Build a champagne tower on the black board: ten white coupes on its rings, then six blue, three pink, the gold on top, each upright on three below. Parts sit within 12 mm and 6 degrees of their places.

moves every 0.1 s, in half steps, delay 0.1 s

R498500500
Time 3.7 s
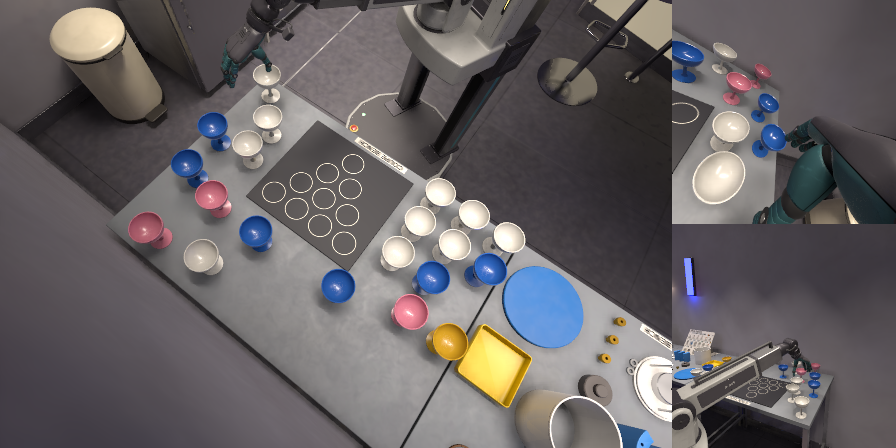C570 R452689423500600500415500447093t515490622i521603619m504605623r487605619l472601598e494645454

hold
Ri501500500r500493502l500498501
Ri502500500m501500500r500464501l501481507
Rm502500500r501442485l504457503
Rm502500500r503441464l509440481
Ri501500500r504464462l509453467
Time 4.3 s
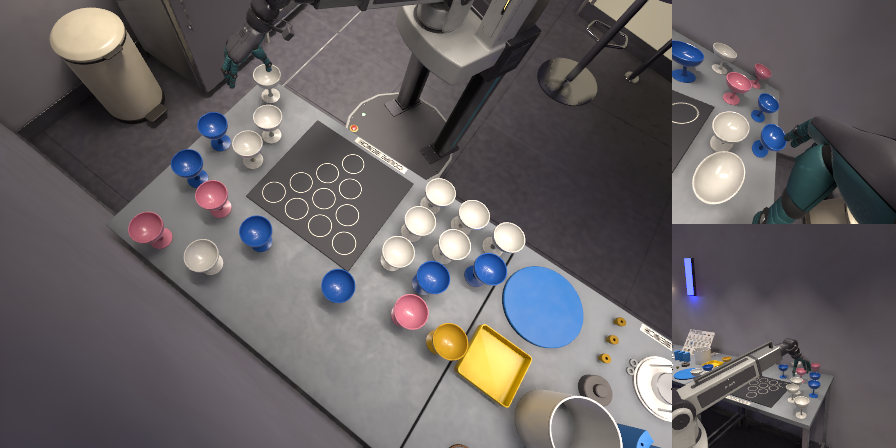C570 R452689423500600500415500447093t515490622i523603619m505605623r487556614l474569605e494645454

Rr503485473
Rl502495489
Rr500499495l502499498
R503508497l501499497
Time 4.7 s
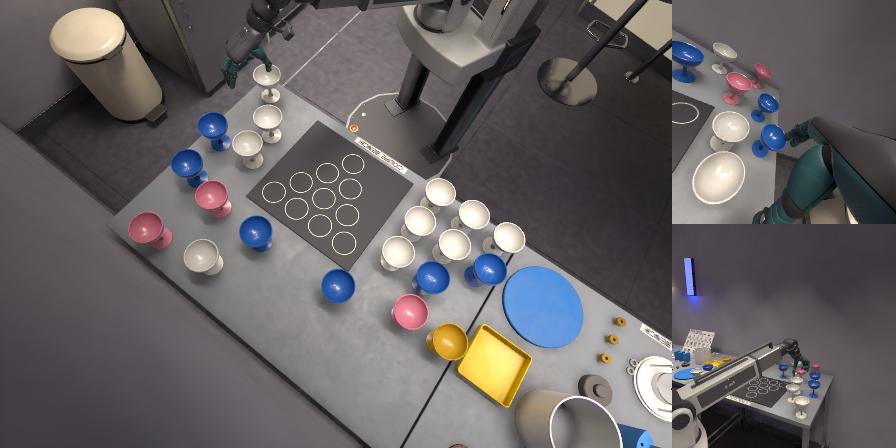C570 R452689423500600500415500447093t515490622i524603619m506605623r491532580l481533574e494645454

R508520490500502500500r500500498l501499498
R516536480l501500498
R522550472500504500500l501500499
R526562469500504500500
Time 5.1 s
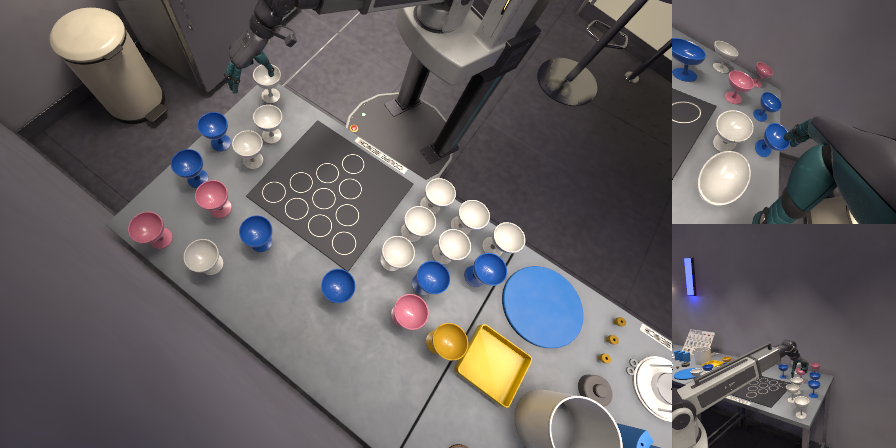C570 R455694420500600500415500448093t515490622i524603619m506605623r491532578l481532572e497651450

R527572467500504500500
R524570472
R516558482500502500500
R508538492
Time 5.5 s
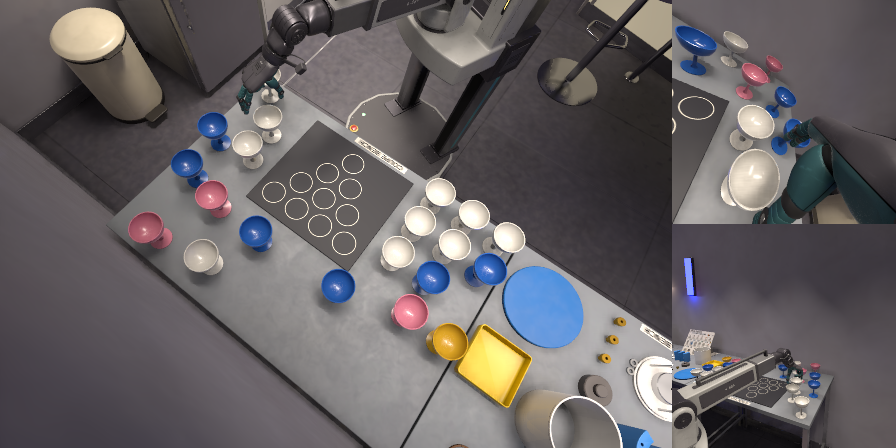C570 R460707414500600500413500450093t515490622i524603619m506605623r491532578l481532571e502661446

R503520495
R500508498
hold
hold
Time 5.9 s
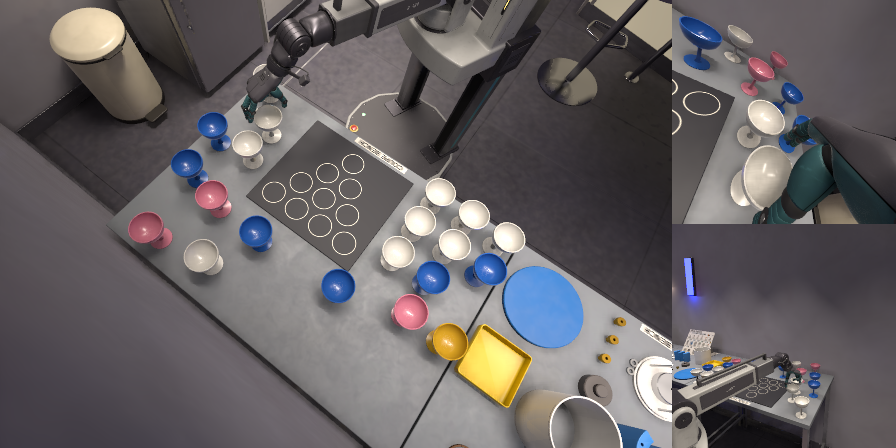C570 R461713413500600500413500451093t515490622i524603619m506605623r491532578l481532571e503665445

hold
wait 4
R497512503
R497526503t500502500i500499500m500498500
R497532503t500504501r500499499l501500499
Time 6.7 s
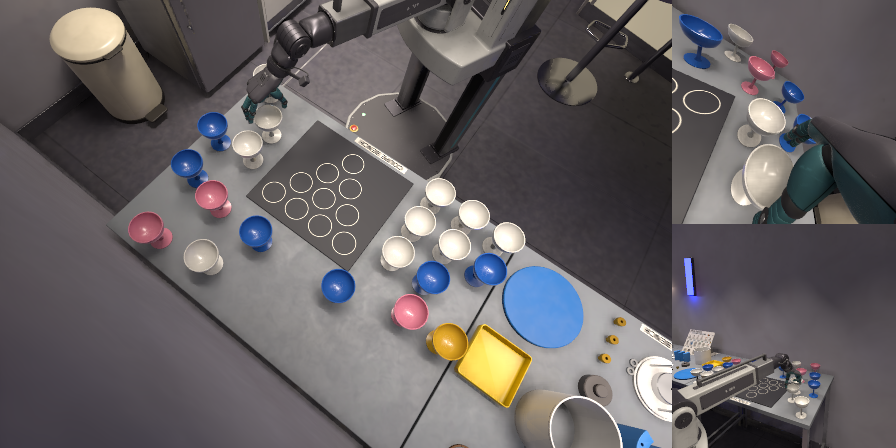C570 R461716413500600500413500451093t515491622i524603619m506605623r491532578l481532571e503668445

R498528500t500508501i500497501m500496500r500499496l502500497
R498520500t500502500i500499501m500498500r499500500l501500500
R498512500t500503499i500496501m500495500r500500501
Rt500505499i500494502m500493500
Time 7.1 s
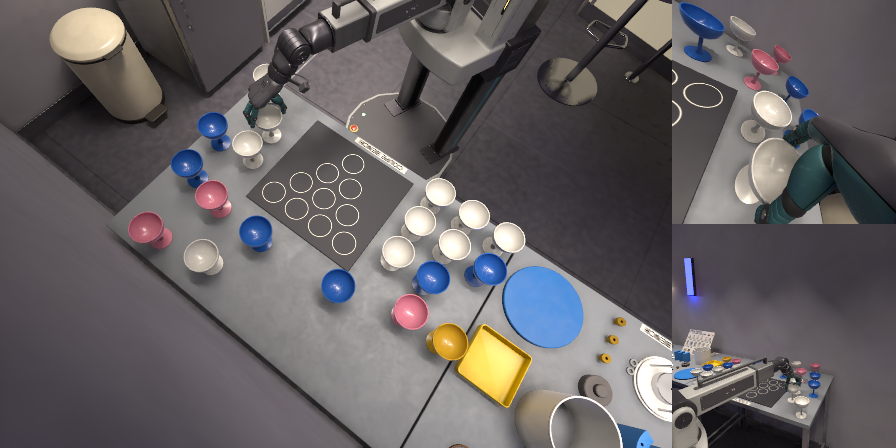C570 R461720413500600500413500451090t515496622i524600620m506601623r491531578l482532570e503671445

Rt500509500i500492502m500490500
Rt500502500i500498501m500495500
Rt500503500i500502499m500499500
Rt500508501i499500500m500498500r500500497l501500498
R498492500t500511501i499497501m500496501r500499496l502499496
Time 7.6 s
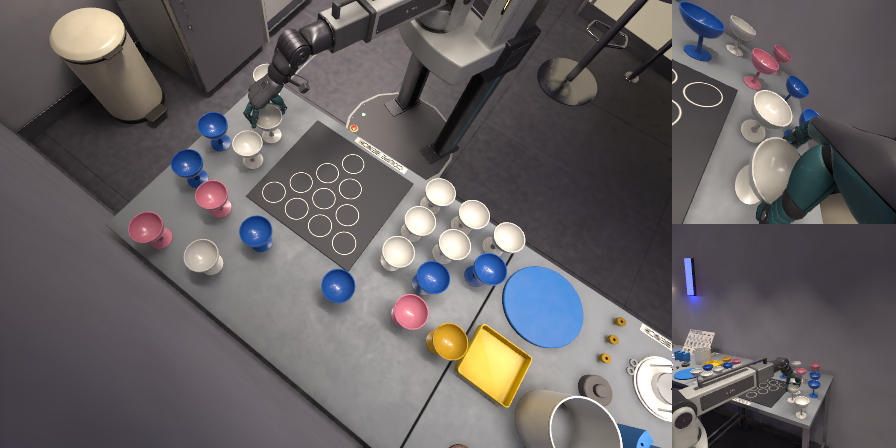C570 R461720413500600500413500451083t515499622i524599621m506596623r492531578l482532571e503671445

R500482500i500496501m500495500r500499496
R505466495500496500500i500495501m500494500r500499496l502499496
R511452487498492500500r500499496l502499496
R526442469498488499500r500499496l501499496
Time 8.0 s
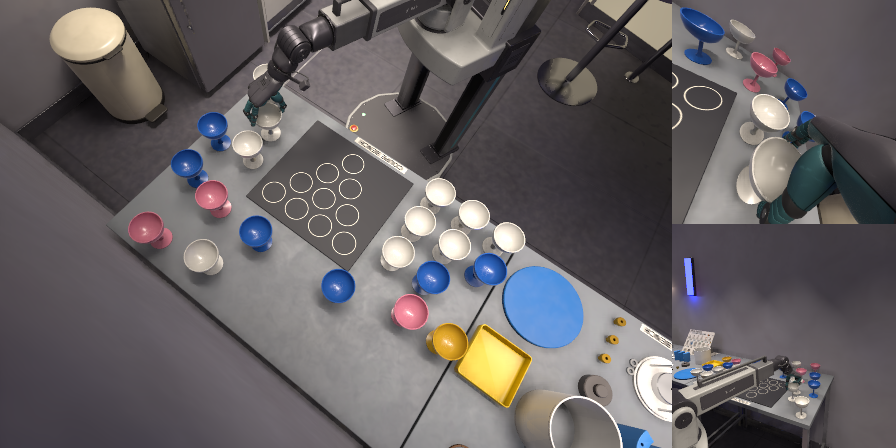C570 R462715412500600500414500449082t515500622i524598621m506596623r492530574l483530565e504666445

R540442450500486498500r500499496l501500496
R548454431500484498500i500497501r500499496
R551472420498482500500r500499496l501500498
R550488413498484500500r500499496l500500498
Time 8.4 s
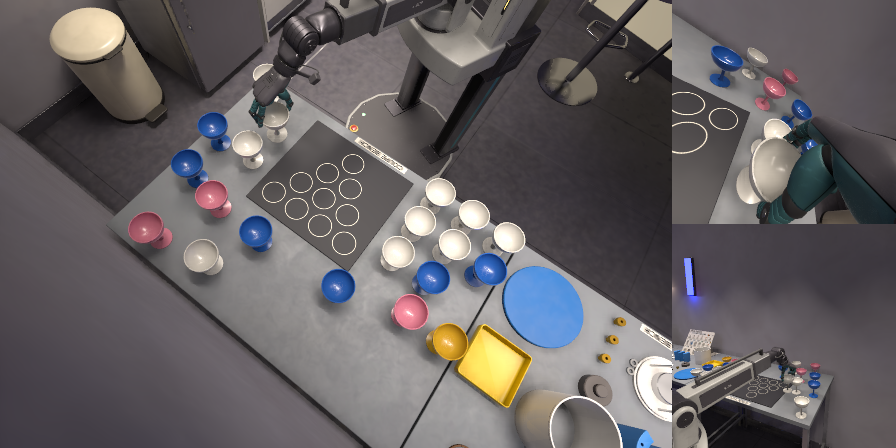C570 R471704400500600500420500440082t515500622i524598621m506596623r492529569l484530560e510658435

R544498408498484499500
R539506403498484499500r500500496l500501499
R533510402498484499500
R524510400498482499500l501501499
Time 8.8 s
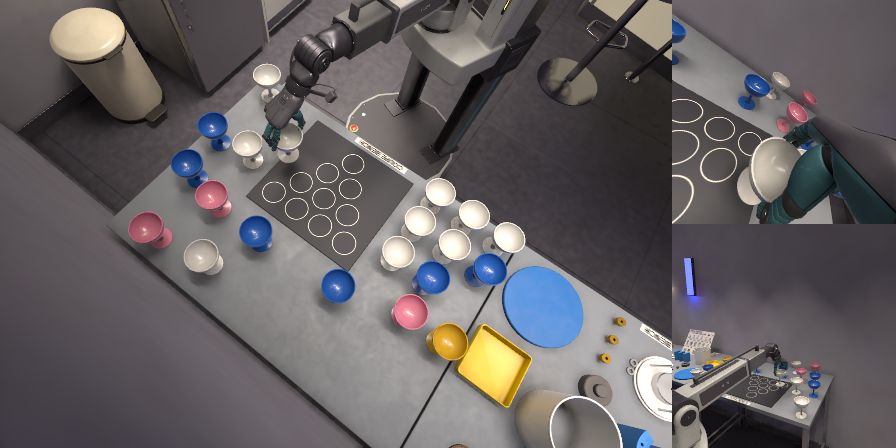C570 R479704383500600499427499432082t515500622i524598621m506596623r492528566l483530558e514658423

R518508401498482499500
R512510401498484499500r499501498
R507512404498484499500
R500516420498488499500
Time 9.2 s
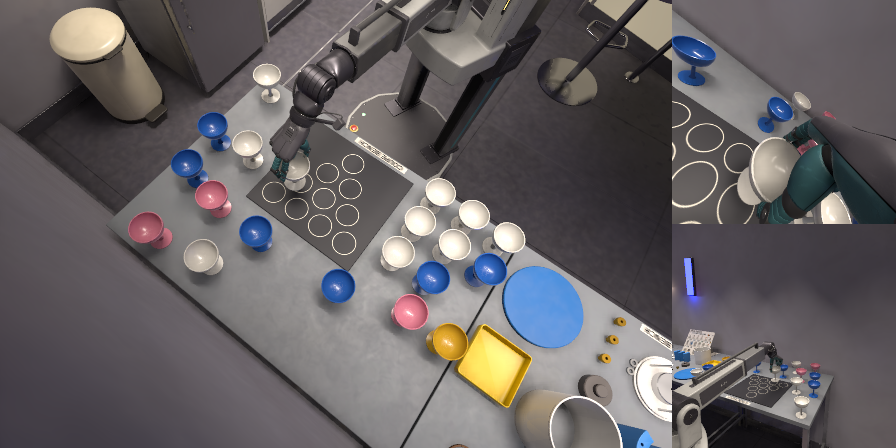C570 R485706358501600499437500422082t515500622i524598621m506596623r492529565l483531557e513660401

R498518439498492500500
R496516466498494500500
R497510488
R498506499
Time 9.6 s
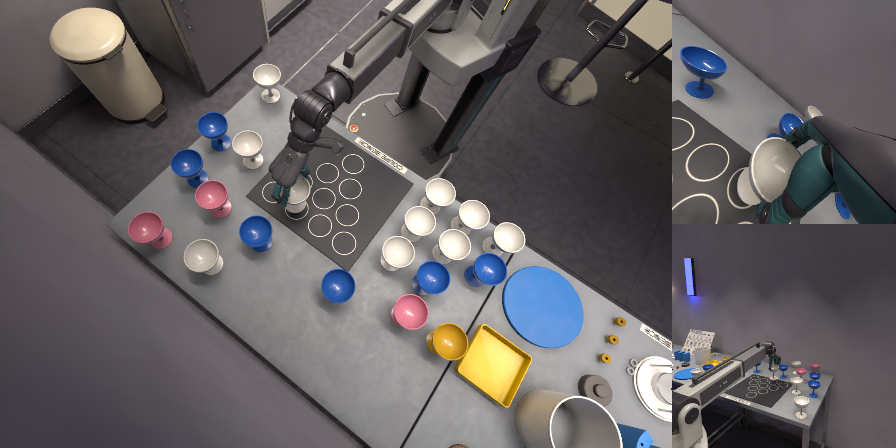C570 R485710347501600498442499419082t515500622i524598621m506596623r492529564l483531557e511662394

hold
hold
hold
R497510503499500496500
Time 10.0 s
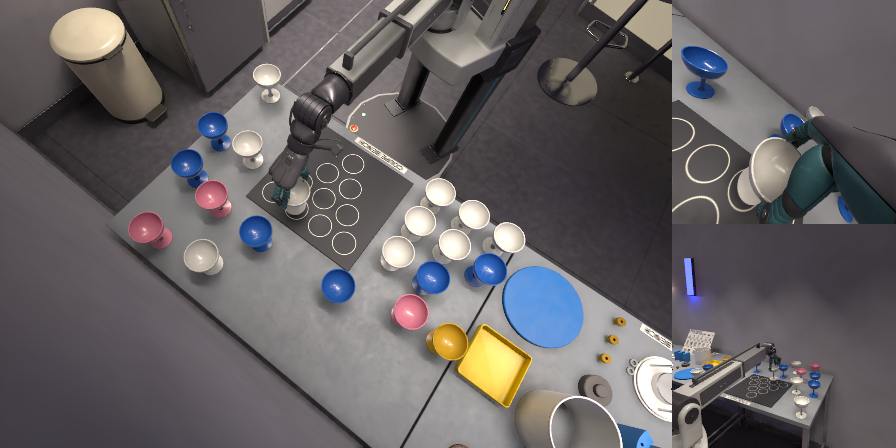C570 R485710347501600498442499419082t515500622i524598621m506596623r492529564l483531557e511663393

R497524503499500494500
R497534503
R497536503t499507500i500497501m500496500
R497526505t500502500i500499500m500499500r500500499l500500501
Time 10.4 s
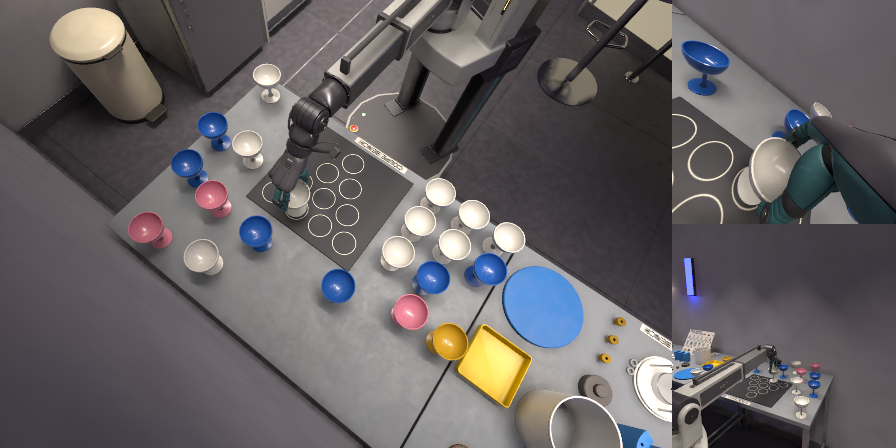C570 R485717347504600497442500419082t515499622i524598621m506596623r492529564l483531557e510668394

R497514503t501500500i500501500m500501500r500500499l499500500
Rt501500500r499500500l501500500
Rt500499500i500501500m500501500r499500500l501500500
Ri500501500m500502500r500500501
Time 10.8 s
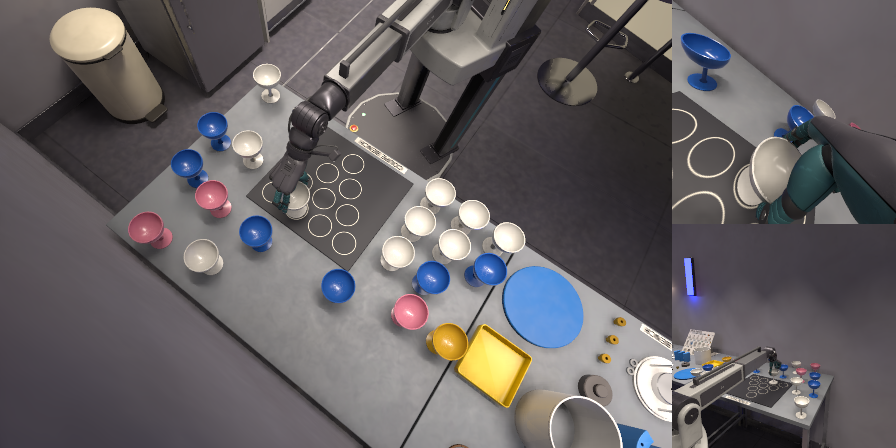C570 R484719347504600497442500419086t515498622i524599620m506597623r492529565l483531557e510670394

Rt500497500i500503499m500504500r501500500
Rt500495500i500504498m500506500r500500503l500500502
Ri500503499r500499505l500500505
Rt500497500i500501500r499502509l500501510
R499488502i500499500l500501507
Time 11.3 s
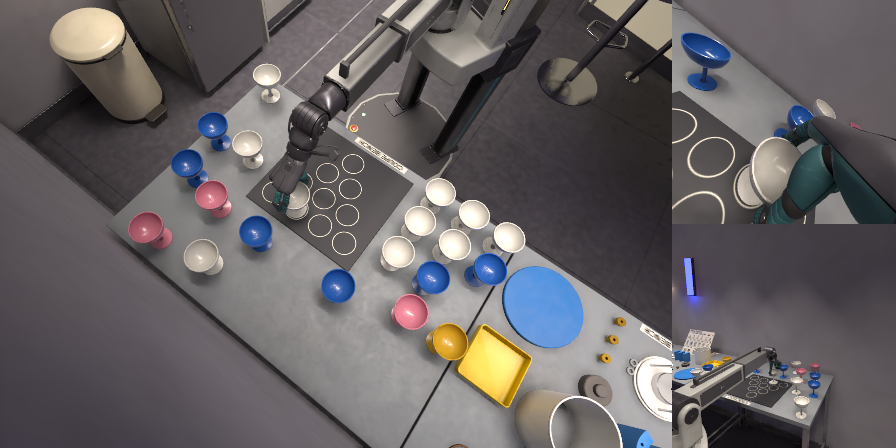C570 R484719347504600497442500419093t515493622i524603619m506603623r492529571l483531562e510670394

R500474502t500498500i499500500m500502500r500502505
R510456500500498500500t500498500i500501500r500501503l500501502
R526444496500496500500l500501502
R554438492500492500500r500500502l500501505
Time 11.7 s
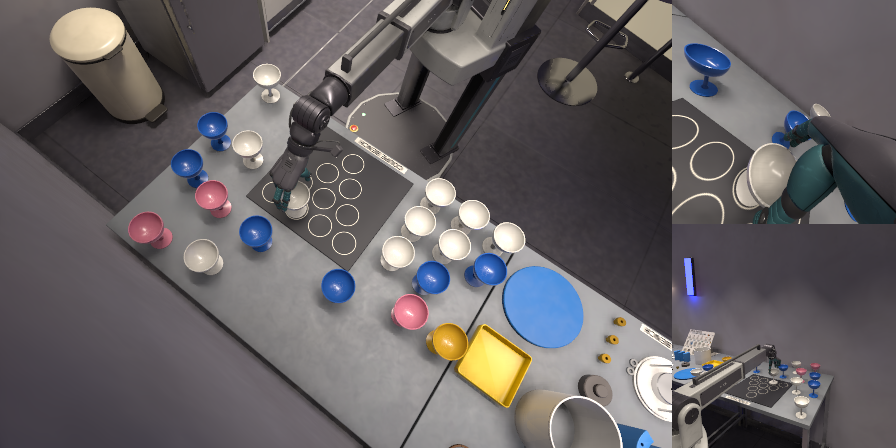C570 R487710347504600497443500418093t515490622i524603619m506605623r492531576l482532567e512663394

R581444487500490500500
R599460485500490500500l500500502
R605478484500488500500l500500501
R607490485502488500500
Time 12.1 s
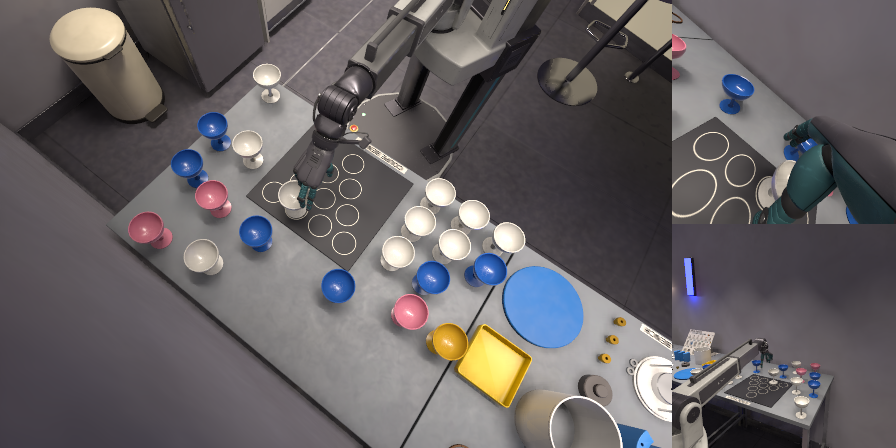C570 R507702344503600498449499414093t515490622i524603619m506605623r492531578l482532570e528656393

R609498485502490500500
R609504483500490500500
R610506481500488500500
R610508481500488500500
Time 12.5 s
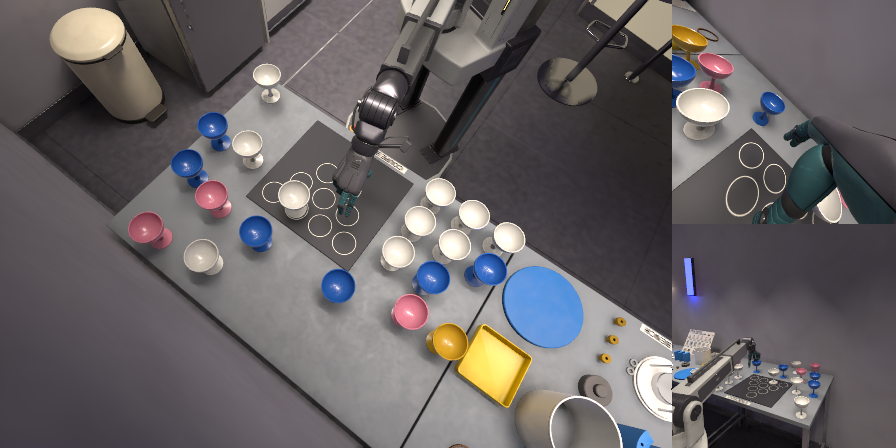C570 R528702341502600498455500411093t515490622i524603619m506605623r492531578l482532570e543656391

R610508479500490498500
R608508479500490498500
R606508480500488500500
R607506482500488500500
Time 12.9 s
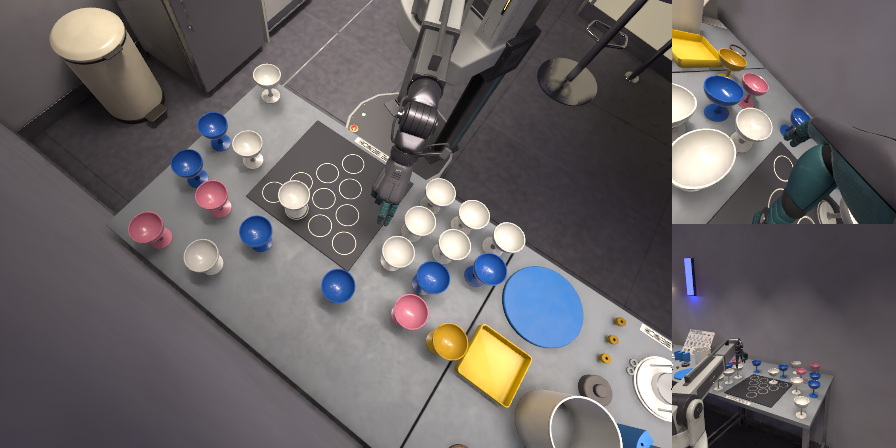C570 R555704336502600499464499407093t515490622i524603619m506605623r492531578l482532570e566658388

R609506483500490500500
R607506484500490500500
R607504484500488498500
R607504484501488498500
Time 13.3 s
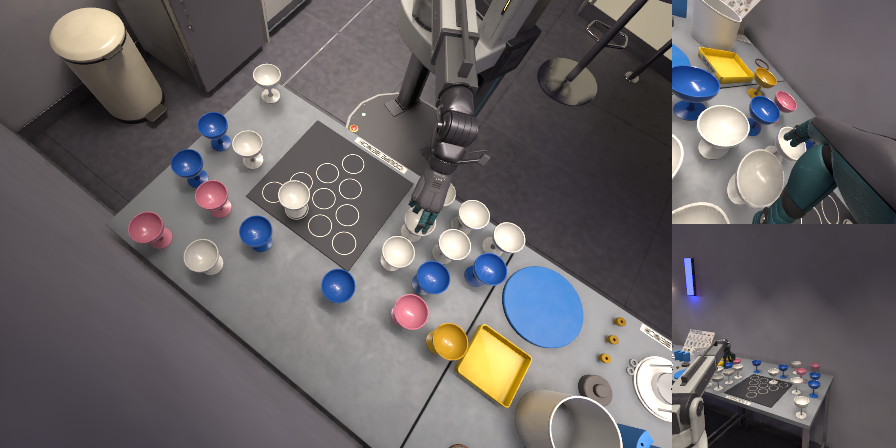C570 R579705332501600499471499404093t515490622i524603619m506605623r492531578l482532570e585659385

R607506482502490500500
R608510479500490500500
R610512477500488500500
R608510479500488498500
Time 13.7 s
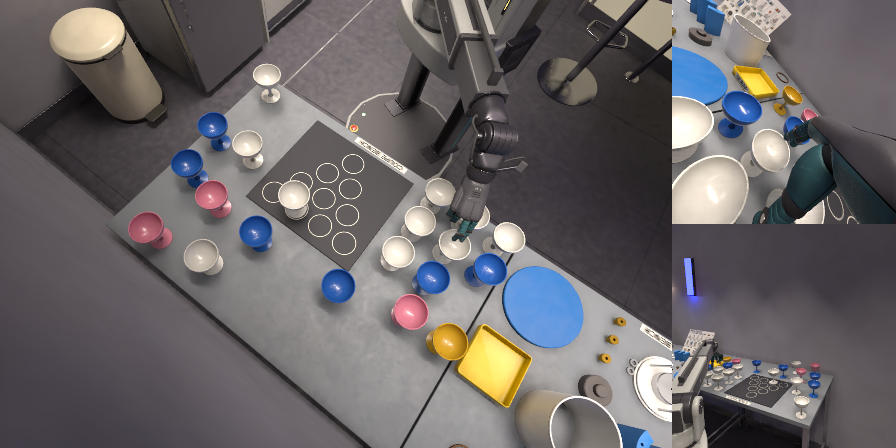C570 R603707328500600500479500402093t515490622i524603619m506605623r492531578l482532570e603660381

R607510482500490498500
R607510484500490500500
R605512484500490500500
R587514486500490500500
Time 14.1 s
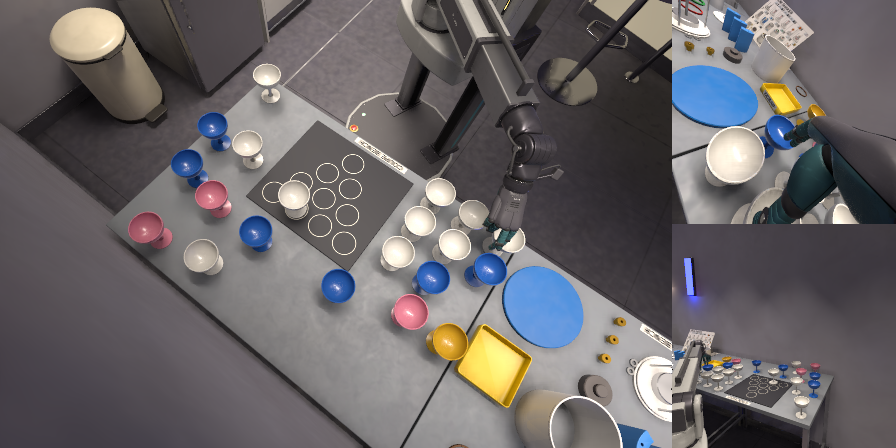C570 R623710324500600500485500401093t515490622i524603619m506605623r492531578l482532570e617662378

R563516490
R534514494500496498500
R512510499
hold
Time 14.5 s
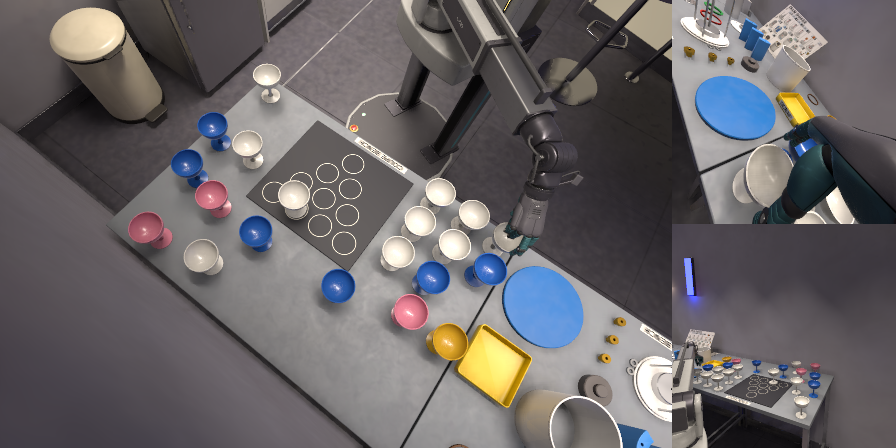C570 R636713322500600500490500401093t515490622i524603619m506605623r492531578l482532570e629665375

hold
R498498500
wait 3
R496498501
R496496499
hold
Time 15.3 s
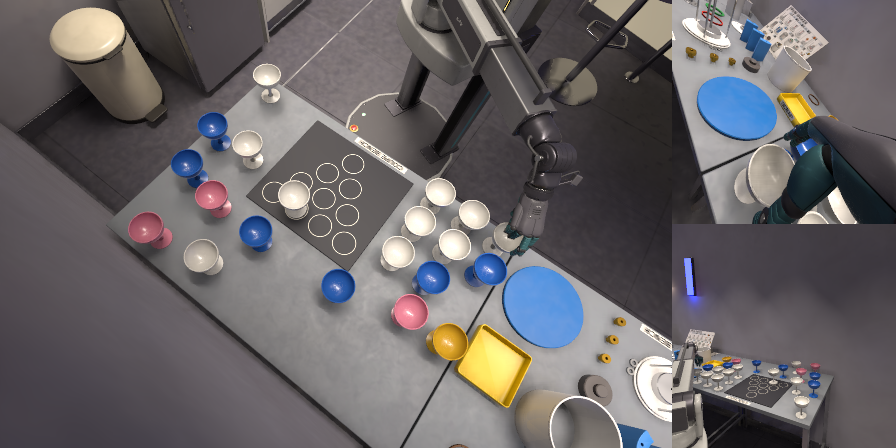C570 R636713322500600500490500401093t515490622i524603619m506605623r492531578l482532570e629665375

R496498501
hold
hold
R495504497
R493508496
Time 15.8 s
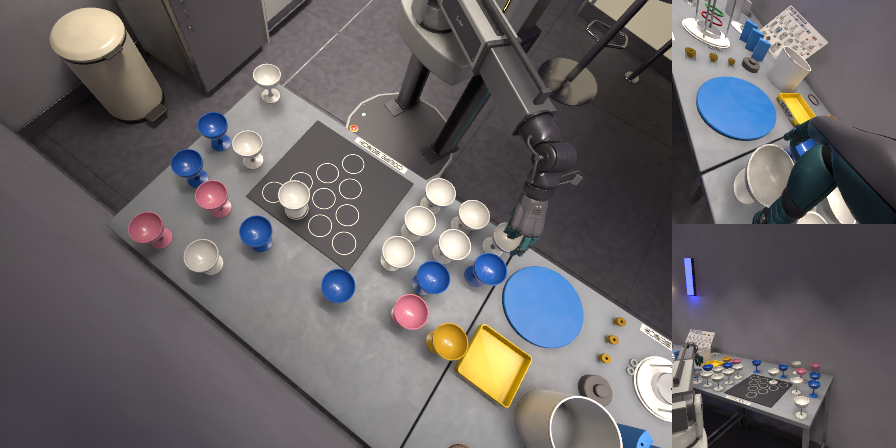C570 R636713322500600500490500401093t515490622i524603619m506605623r492531578l482532570e629665375

R493512496
R493516497t500502500i500499501m500498500
R496524501t500505501i500498501r500500499
R499528502t500501500i500499500m500499500
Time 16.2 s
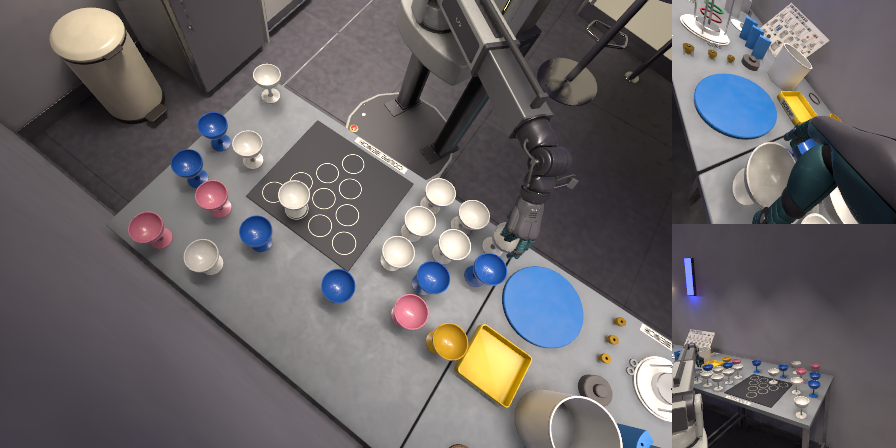C570 R635717321500600500490500401093t515492622i524602620m506603623r492531578l482532570e628668374

R498520500t500503500i500497501m500496500
R496510501t500506500i500494502m500493500
Rt500509499i500491502m500490500
Rt500510500i500491502m500495500
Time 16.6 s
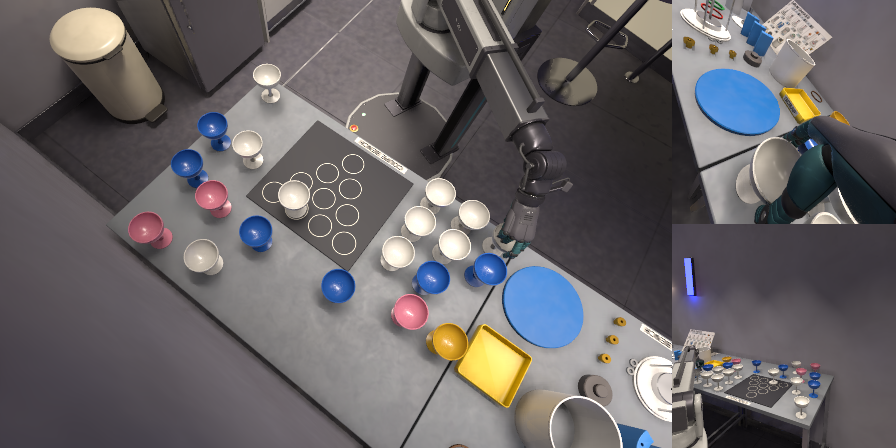C570 R635720321500600500490500401084t515498622i524597621m506596623r492531578l482532570e628671374

Rt500498500i500501500m500495500
Rt500504501m500498500
Rt500509500i499498500m500496500r500499497l501500498
R498492499t500512501r500499496l501499496
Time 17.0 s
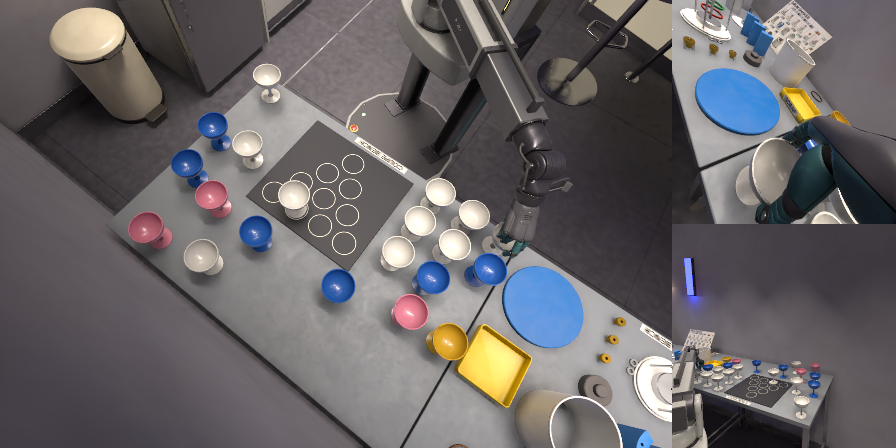C570 R635720321500600500490500401083t515498622i524598621m506595623r492531578l482532569e628671374

R498482499i500497501m500495501r500499496
R498462500t500513500i500494502m500491500r500499496l501499496
R496440501t500512500i500493502m500490500r500499496l501500496
R490416500r500499496l501500496
